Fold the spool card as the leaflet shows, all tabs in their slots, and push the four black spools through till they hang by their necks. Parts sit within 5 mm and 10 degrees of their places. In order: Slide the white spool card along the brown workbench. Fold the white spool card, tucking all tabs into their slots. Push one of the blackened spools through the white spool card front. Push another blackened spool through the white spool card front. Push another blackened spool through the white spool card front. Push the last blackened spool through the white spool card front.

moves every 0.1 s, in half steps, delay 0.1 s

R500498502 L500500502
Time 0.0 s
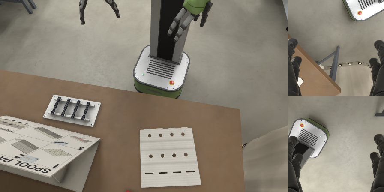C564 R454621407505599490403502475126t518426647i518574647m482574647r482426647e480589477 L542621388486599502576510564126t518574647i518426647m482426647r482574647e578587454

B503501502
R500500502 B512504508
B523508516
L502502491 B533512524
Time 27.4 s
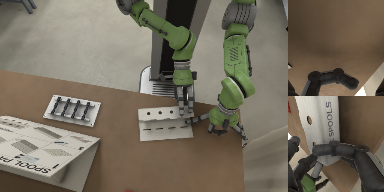C564 R539659321508571430497570571030t519432647i518477611m482516647r482456647e485616423 L572670298502596472599494487126t518599631i518388619m482522597r482603628e588610390

R501502462528500503500t500502500i500500494r500507499e546504447 Le494504504
R501498464540498503500t500502500i500500494r500505499
R501496466550498504500i500501494m500498499r500503499
R501496470554498504500i500501494m500496498r500500499
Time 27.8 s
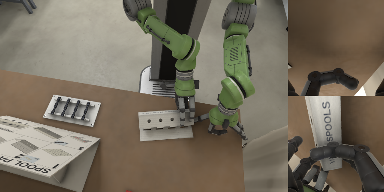C564 R540660314507583445496556583026t519435647i518478603m482518647r482460646e494616413 L572670298503596471599494487126t518599631i518388619m482522597r482603628e587610390

R503496474554498504500m500493497r500497500
R503496480552498504500m500491496r500495501
R501496482548498504500m500488496r500495502
R501498482544498503500m500486496r500497503
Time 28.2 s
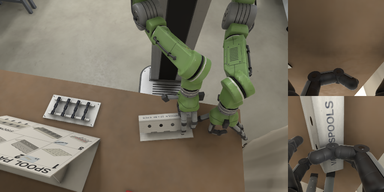C564 R540660310506597476494524597026t519436647i518478598m482519647r482457646e504609391 L572670297503596471599494487126t518599631i518388619m482522597r482603628e587610390

R501500484540500503500
R500502488536500503500
R500502492530498503500
R500500496518498503500
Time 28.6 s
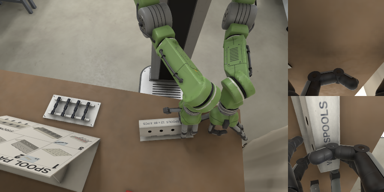C564 R540661308503599512492489599027t519436647i518478597m482512646r482449648e510599372 L572670297502596472599494487126t518599631i518388619m482522597r482603628e588610390

R500500498506500500500
Li500516516
hold
Rt500501500m500507501r500506498
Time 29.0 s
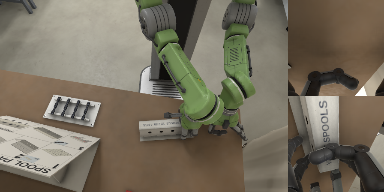C564 R540661308502598519492481598027t519436647i518478597m482512645r482449648e511596367 L572670297502596472599494487126t518599631i518388619m482522597r482603628e588610390

Rm500511502
Rt500501500m500514503
Rt500501500m500511502
Rt500501500m500500501
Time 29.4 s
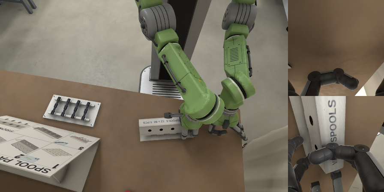C564 R541661307502598519492481598026t519437647i518478597m482519647r482453646e511596367 L572671297502596472599494487126t518599631i518388618m482522597r482603628e588610390

Rt500501500m500493499r500503500
Rt500501500m500491498r500504499
Ri500499501
Rm500495499r500504499
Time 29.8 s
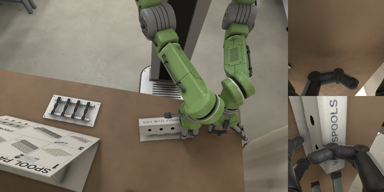C564 R541661307502598519492481598025t519438647i518478597m482520648r482454646e511596367 L572671297502596472599494487126t518599631i518388618m482522597r482603628e588610390

Rt500501500m500493498
Rm500491497r500505499
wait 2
Ri500502500m500497499r500512502
Ri500503501m500496499
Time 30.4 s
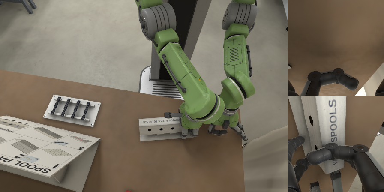C564 R541661308502598519492481598022t519439647i518477597m482518647r482454645e511596367 L572671297502596472599494487126t518599631i518388618m482522597r482603628e588610390

Rm500494499
Ri500502503m500492498
Ri500501503m500489497
Ri500499504m500487496
